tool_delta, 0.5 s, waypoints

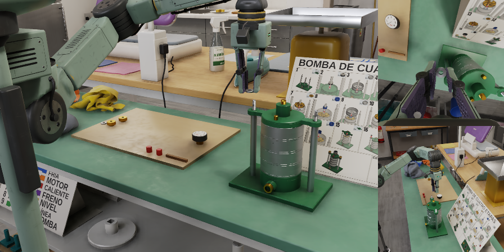R 138 261 950, -1 100 0, 92 1 -39, 19. Base. Camera 495, -1 36 93, 100 4 0

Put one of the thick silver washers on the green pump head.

R442649473499501524490 B500500500
